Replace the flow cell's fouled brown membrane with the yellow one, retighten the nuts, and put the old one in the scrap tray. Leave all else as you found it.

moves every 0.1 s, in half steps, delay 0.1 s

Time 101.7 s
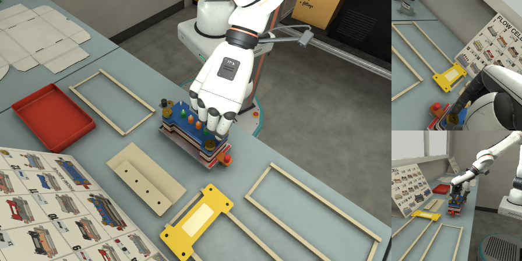C555 R520616334500600499456499410007t521546676i522587677m510561597r486557587l470557578e524513461

R499498502500470500500
R499498502500466500500t501510497i501491498m500500496r499501496l500501497
R498496501499466498500
R499492502499466498500m499501497r499501497l500501497
R498488501498468499500m499502498r500502498
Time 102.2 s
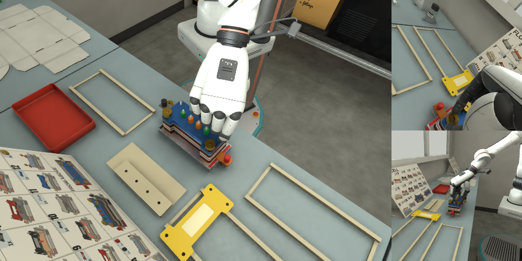C555 R520616334500600500480500402007t521546676i522587677m510562591r486558581l469559574e522513463

R498482501500476500500
R499478502501484498500
R499476502
R499478502
R499484502
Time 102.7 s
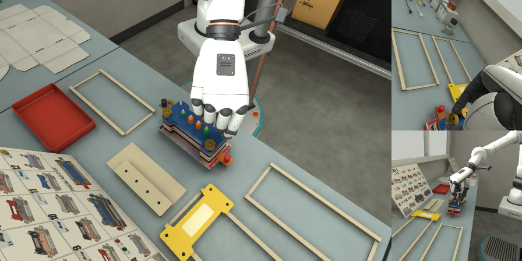C555 R520612333500600500500500400008t522546676i522588677m509563589r486560579l469559572e521512464

R499490502
hold
hold
hold
R508490502500494500500
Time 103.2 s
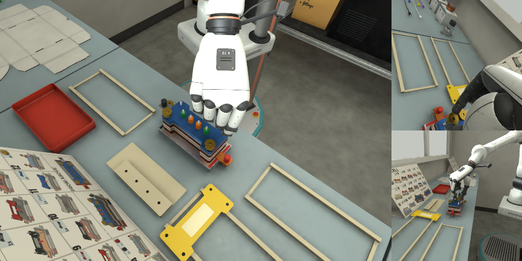C555 R520610333500600500500500400008t522546676i522588677m509563589r486560579l469559572e521512464

R520484501498484499500
R543496501498470499500
R560520500500456500500
R571554499501448498500
R570580501501448498500
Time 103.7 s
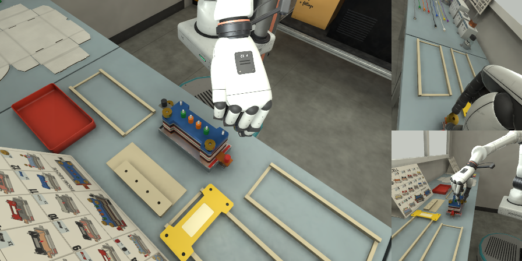C555 R531611333499600499527500404008t522546676i522588677m509563589r486560579l469559572e521513462

R558586499501456498500
R544576500499468496500
R525560501499480496500
R510544503499492498500t500509498i502490497r499501500
R503534503
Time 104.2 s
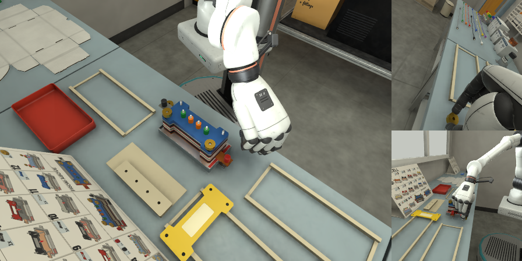C555 R543632332500600500556500417008t522546676i522588677m509563589r486560579l469559572e522518449

R501526504
R499514502
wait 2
Rt501508498i501493498
Rt500503499i500498499
Rt500499500i500501500
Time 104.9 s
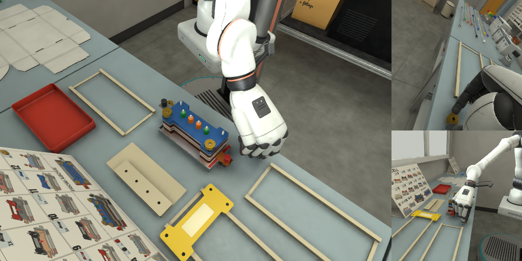C555 R543637333500600500556500417008t521545676i523587677m509563589r485561579l469559572e522519446

Rt500499500i500501500
Rt500498500i500502500
Rt500498500i500502500
Rt500497500i500503500
Ri500501500
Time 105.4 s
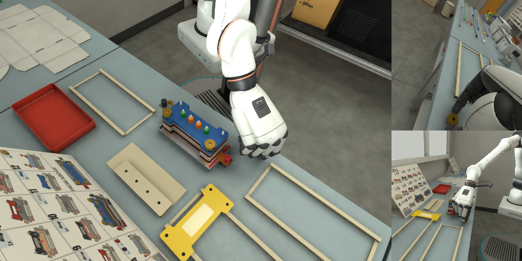C555 R543637332500600500556500417012t521543676i523589677m509563589r485561579l469559572e522519446

hold
hold
R499494502
R499482502
R498468501500502500500t500499500i499502500m500500503r500497504l500499502
R492458500500514500500t501498501i499503501m500498510r500497509l501497508
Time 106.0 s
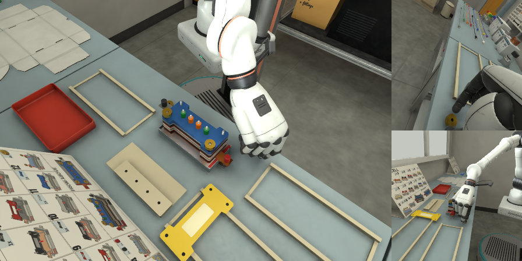C555 R543634332501600500555499417015t521540676i523591677m509563589r485561580l469559572e522519447

R486454496500526500500i499503501m500499507r501497509l501498505
R482462497500534500500m500497507r500499504l501498508
R480474497499538502500m500498505r500500503l501499506
R480484497499540502500m500498505r500500503
R480484497499540502500m500500503
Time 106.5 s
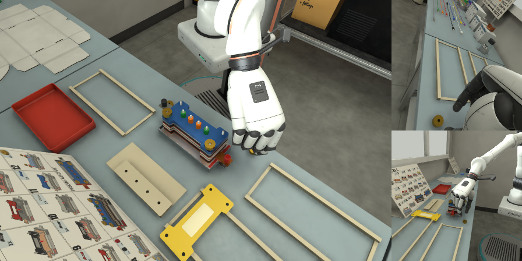C555 R539625331501600500529499404017t521538677i522595678m509559600r486557590l470556583e522516454

R480484497499538502500m500501502r500500503
R480484497499536502500m500501502l500500501
R480486497499538502500m500501502r500500502
R478486496501540502500m500501502
R477484494501542502500m500502502
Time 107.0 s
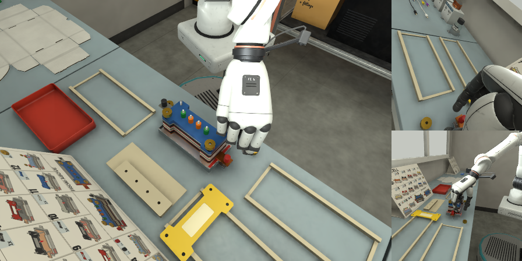C555 R533621330502600500492500400017t521538677i522595678m509560603r486557593l469556585e524514457

R475482493499544504500
R472480495499552504500
R467476491501562502500
R463476490501570502500
R463476490501572504500
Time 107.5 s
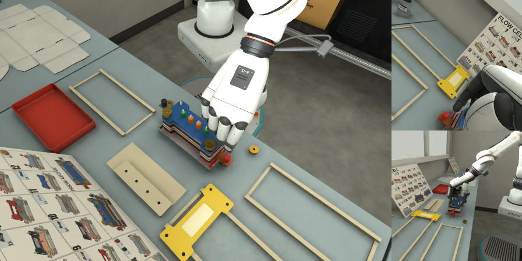C555 R525616328502600499444500417018t521538677i522595678m509562605r486557594l469556585e526515455

R463476492501572504500
R461478491501572502500
R463482492503570503500
R467490493504566501500
R472502495504554501500
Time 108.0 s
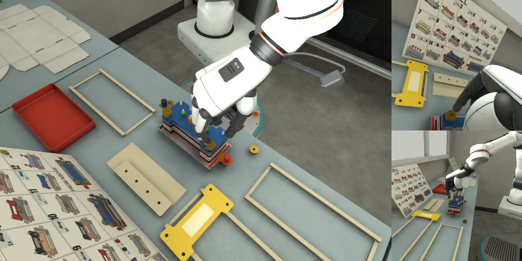C555 R515610324500600498404500471018t521538677i522595678m509562605r486557594l469556585e529522442

R482520499504532501500
R493532502501514502500
R498530501501506502500
R499522502
hold
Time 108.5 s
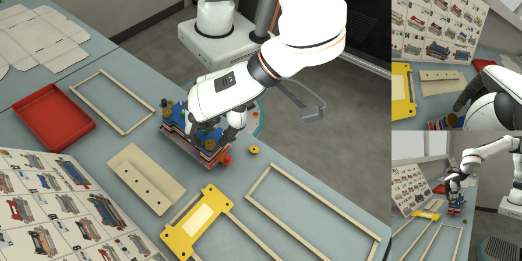C555 R512616324499600500400499494018t521538677i522595678m509562605r486557594l469556585e530529431

R501500502
hold
hold
Rt500507500i500495500
R499498504t500512500i501490500
R499496504t500502500i500497500
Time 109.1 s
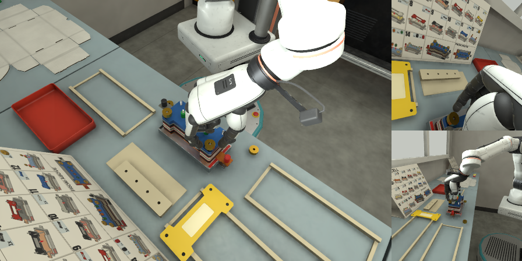C555 R512616324499600500400499493016t521540677i522594678m509562605r486557594l469556585e530529431

Rt500506498i500495498m500500499r500500499l501500499
R499498502t501510497i501491497m500500496r500500496l501500496
Rt501514496i501488497m500499495
Rm500500495r500500496l501501496
Rm500500495r500500496l501501496
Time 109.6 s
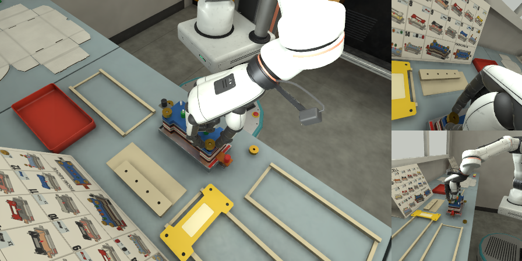C555 R512616324499600500400499493007t522546676i522588678m509562602r486557590l470556582e530529431

R499498502500492500500m500500496r500500496
R499498502500478500500m500500496r500501496l500501497
R497496503498468499500i502488496m500500496r500501496l500501497
R499494504498464499500
R499492502500464500500m500500496r499501496l500501497
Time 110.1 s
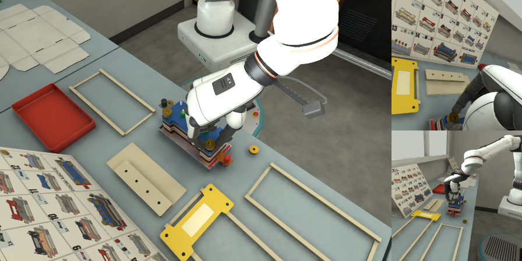C555 R512616324499600500402499479007t522547676i522588678m510562595r486557584l470558577e530526435

R499490502500468500500
R499486504498472499500m500501497r499502498l500501497
R499480504498478499500
R499476502498488499500m499502498r500502499l500501499
R499478502
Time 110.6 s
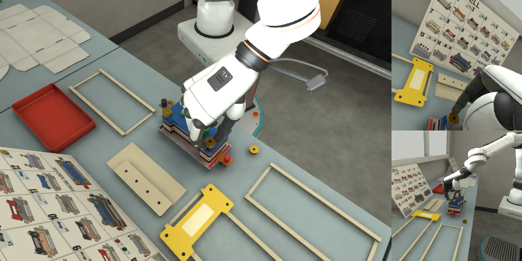C555 R512614324499600500412499452007t522546676i522588678m510563590r486559580l469559573e527521443

R499482502
R499488502
R499492502
hold
hold
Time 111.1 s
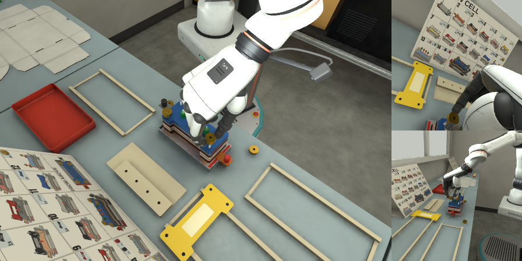C555 R512610324499600500413499450008t522546676i522588678m509564589r486560580l469560572e527520445

hold
R504492507500506500500
R511486513500514500500
R522486525500528500500
R531492538500544500500
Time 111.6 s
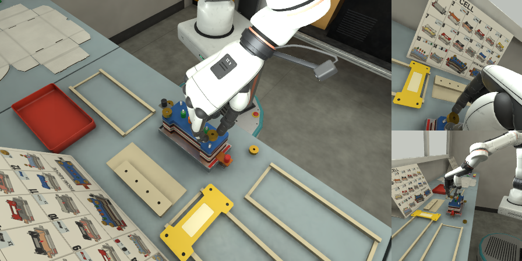C555 R514608326500600499409499458008t522546676i522588678m509564589r486560580l469560572e528520445

R541496548500558500500
R547500554502566501500
R547516554504566499500
R544536551504564499500
R534566542504552499500
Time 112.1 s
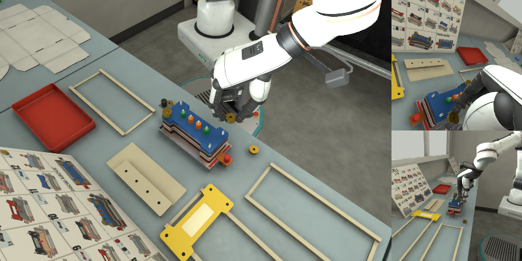C555 R525610339499600498401500513008t522547676i522588678m509564589r486560580l469560572e534523440

R530590535504542499500
R520590526502530499500
R512572516502520499500
R506550510502510499500
R500538506
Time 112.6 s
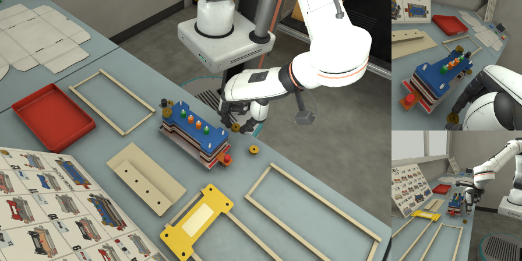C555 R531631345499600500410499543008t522547676i522588678m509564589r486560580l469560572e538531430

R498528506
R499520502
R499510502
hold
hold
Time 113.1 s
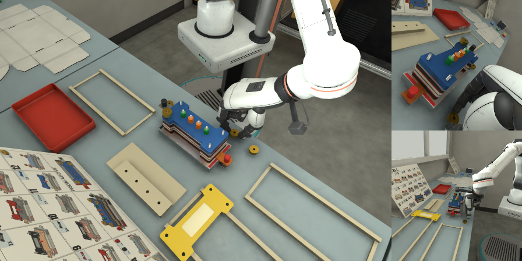C555 R532637346499600500410499543008t522547676i522588678m509564589r486560580l469560572e538533428

Rt500506499i501494499
Rt499500500i500501500
R499500502t500499500
Rt500498500i500502500
Rt500498500i500502500
Rt500497500i500503500
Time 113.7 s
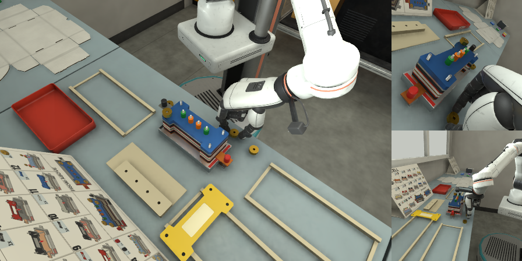C555 R532637346499600500410499543010t522545676i522590678m509564589r486560580l469560572e538533428

Rt500493500i499505500m500497504r500500504l501497503
Rt500491500i499506500m500499505r500498505l500498504
Rt500492500i499506500m500499511r500496506l501497508
Rt500494500i499505500m500501507r500498508l500499505
Rt500498501i500501501m500499510r500499509l501499508
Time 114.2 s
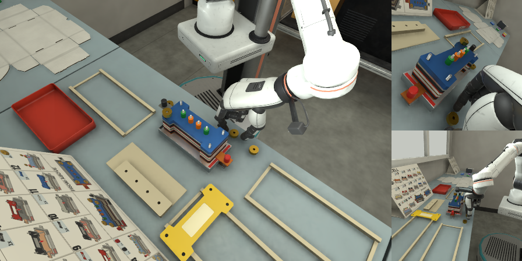C555 R532637346499600500410499543020t522537676i522596678m509562595r486558585l469557577e538533428

R499498502t500504500i500498500r500501506l501499505
R499490502t500510499i501492499m500500501r500501499l501500500
R498476501t501514497i502488497m500500495r500500496l501501496
R494454500498496499500t501511498i501489498r500500496l501501496
R487436501500490500500t500494501i499504501m500500503r500500503l500500503
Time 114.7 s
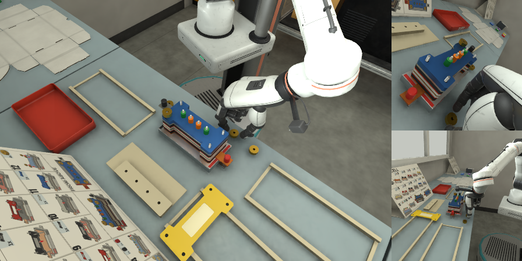C555 R532634346499600500410499543010t522544675i523591677m509562601r486557590l470556582e538532429

R474418503500476500500m500501506r500500503l500500502
R458402503500460500500t499490502m500502505r500500503l500500503
R443404505500448500500m500501502r500500502l500499502
R432426504499436502500
R425452502499428502500
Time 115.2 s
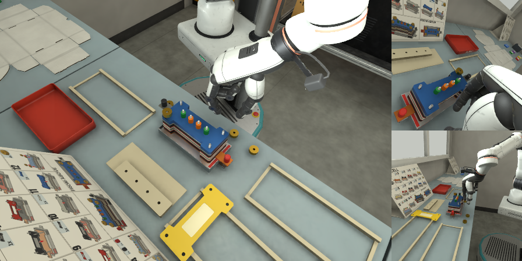C555 R523612346500600500401500515019t521538677i522595678m509562605r486557593l470556584e532521444

R422474504499426502500
R422490506498426499500
R420496505498422499500
R426498505496430501500
R436500505496440501500
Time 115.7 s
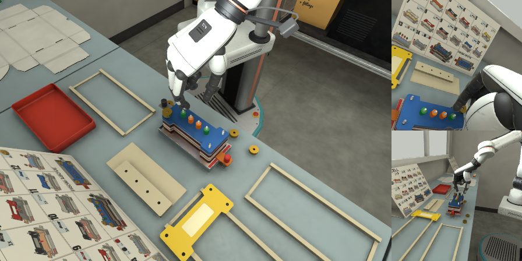C555 R501605347500600502416501446020t521538677i522595678m509562605r486557594l469555585e523512467

R447500504496448499500
R451508503496454499500
R457522505496460501500
R468530504496472501500
R485534502
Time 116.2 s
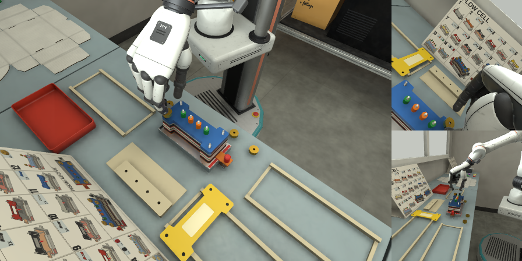C555 R487608348500600501452501412020t521538677i522595678m509562605r486557594l469555585e520510474

R498534501
R501532502
R501520504
R499506502
hold
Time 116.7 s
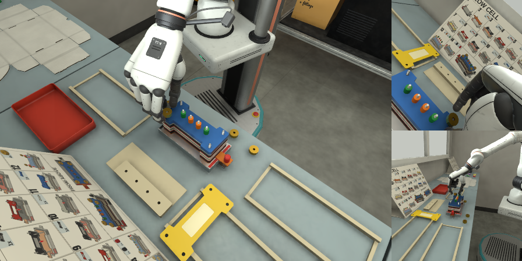C555 R485616348500600500456500410020t521538677i522595678m509562605r486557594l469555585e518511472

hold
Rt500502500i500501500
Rt500507500i500496500
R499498504t500512500i500490500
Rt500511500i500490500
Rt500501500i500494500
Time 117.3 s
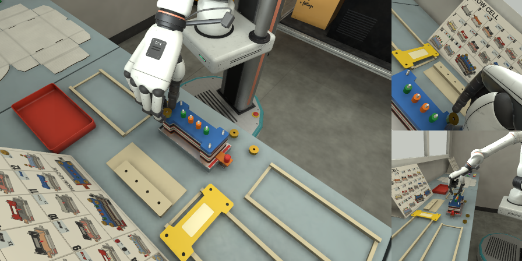C555 R485616348500600499456499410009t521545677i522589678m509562605r486557594l469555585e518511472

Rt500503498i500499499r500500499l501500499
Rt501508497i501494498m500500496r500500496l501501497
Rt501513496i502491496l501501496
Rm500500495r500500496l501501496
Rt501512497i502489497m500500495r500500496l501501496
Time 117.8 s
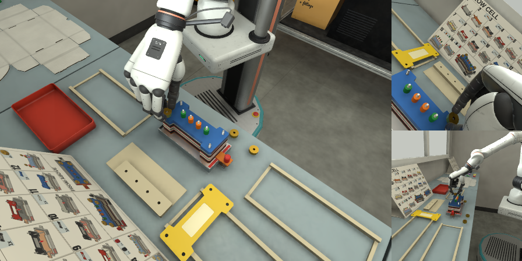C555 R485616348500600499456499410008t522546676i522588677m509563601r486557590l470556581e518511472

Rr500500496
R499500502500490500500m500500496r500501496l500501497
R499500502500474500500m500500496r499501496l500501497
R499498502500466500500
R499498502500466500500m500500496r499501496l500501497
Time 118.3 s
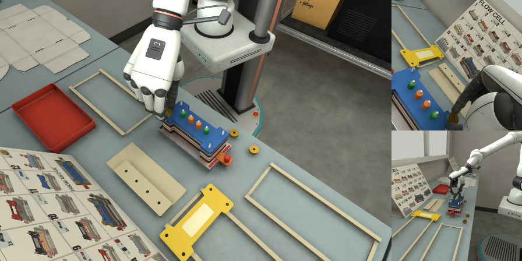C555 R485616348499600500468500405007t522547676i523588678m510563595r486558584l470558576e518511472

R499494502501466498500m500500496l500501497
R499490502499466498500
R498486501499472498500i501489497m500501497r500502498l500501498
R499482502499480498500
R499478502499490498500
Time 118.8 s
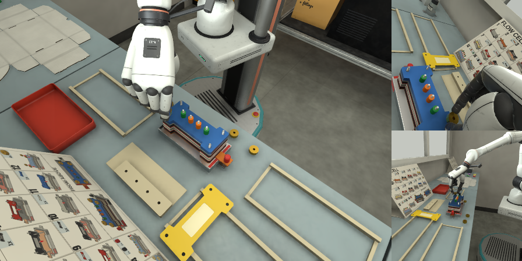C555 R484614348500600500497500400008t522547676i522588678m510563589r486559580l469559573e516511470

R499478502501496498500
R499482502
R499486502500500500500
hold
R501496502
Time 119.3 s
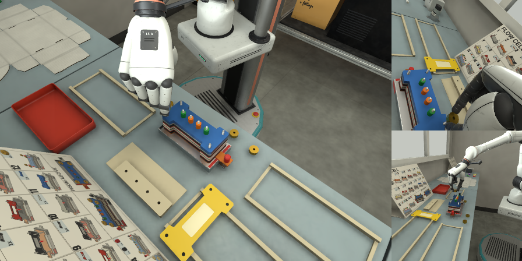C555 R484610348500600500500500400008t522547676i522588678m510564589r486560580l469560572e516511471

hold
hold
hold
R487508501500498500500
R473520499
R454546494500494500500
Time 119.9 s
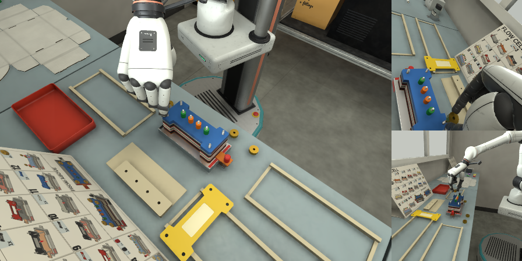C555 R483611347500600500501500400008t522547676i522588678m510564589r486560580l469560572e516511470

R442568490498492499500
R444576491498494499500
R454570496498496499500
R473556499
R489542501499498502500
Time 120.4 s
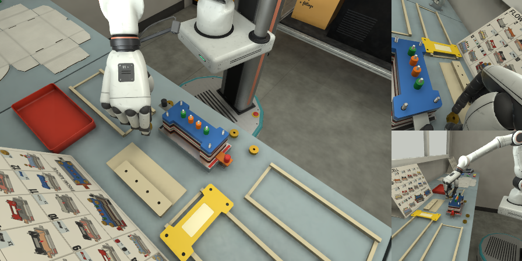C555 R470630345501600500506500400008t522547676i522588678m510564589r486560580l469560572e507516458

R498532501
R499526502
R501512502
hold
R501500504
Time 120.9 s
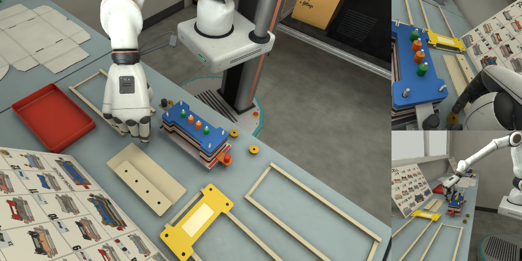C555 R469637345500600500507500400008t522547676i522588678m510564589r486560580l469560572e504518454

hold
Rt500508498i501492498r500501499
Rt500503499i500497499r500501500
Rt500499500i500501500r500499500
Rt500499500i500501500r500499500
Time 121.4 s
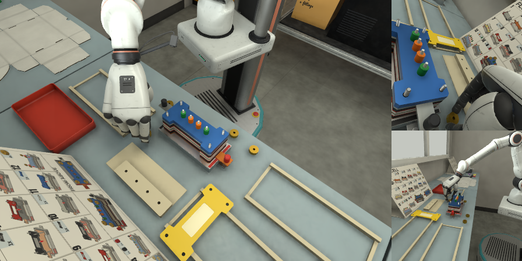C555 R469637345500600500507500400009t522546676i522589678m510564589r486561580l469560572e504518454

Rt500498500i500502500
Rt500498500i500503500
Rt500493500i500507500m500499502r500500502l500499502
Rt500491500i499509500m500500503r500499505
Rt500491500i499509501m499498510l501497507
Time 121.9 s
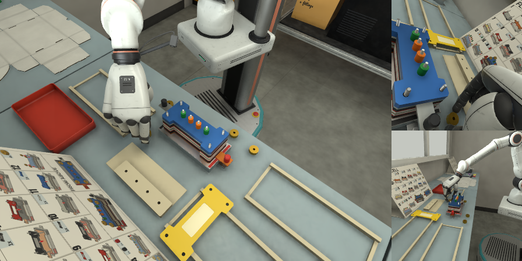C555 R469637345500600500507500400015t522541676i522593677m510563590r486559581l469559573e504518454

Rt500494500m499501510r500498509l501498504
Rt500498500i500503501m499499512r500498510l501498509
R499498502t500505500i500499500
R500494500t501511499i501494499m500499501r499501500l501500503
R500484500t501514498i501489498m500500495r500500496l501501496
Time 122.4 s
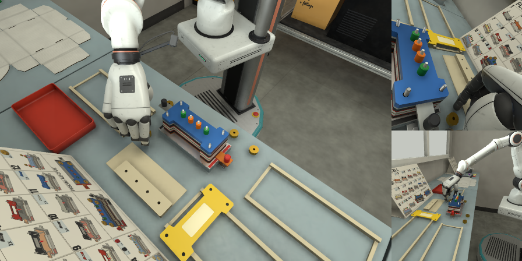C555 R469636345500600500507500400021t521537676i522598678m509562604r486557593l469556583e504518454

R501470502t501511498i501489498r500500496l501501496
R505450504498504499500t499493501i499503501m500500503r500500503l500500502
R510436503498508499500m500500503r500500503l500498504
R520418501500512500500m500500503r500500503
R527410499500518500500m500501503r500500501l500499502
